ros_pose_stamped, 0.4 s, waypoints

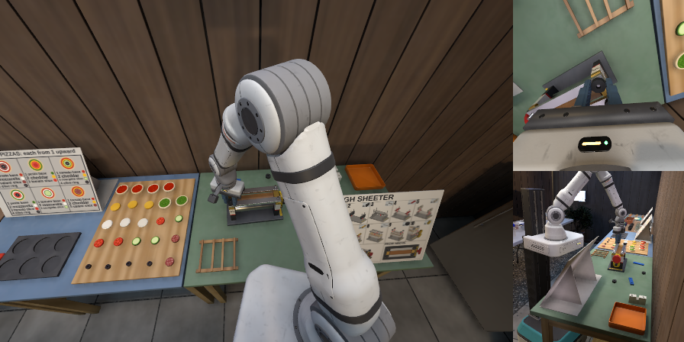R 375 347 153, 0 0 -100, 9 100 0, 26. Base. Camera -1 166 810, 64 13 -76, 20 -98 0
pose: {position: {x: 0.3753, y: 0.3466, z: 0.1527}, orientation: {x: 0.047, y: 0.999, z: 0.000, w: 0.000}}
gripper: {position: 0.0265}
base: {forward: 0.0000, left: 0.0000, turn_left: 0.000}

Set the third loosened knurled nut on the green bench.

pose: {position: {x: 0.3766, y: 0.3468, z: 0.1521}, orientation: {x: -0.444, y: 0.896, z: 0.000, w: 0.000}}
gripper: {position: 0.0000}
base: {forward: 0.0006, left: 0.0000, turn_left: 0.000}
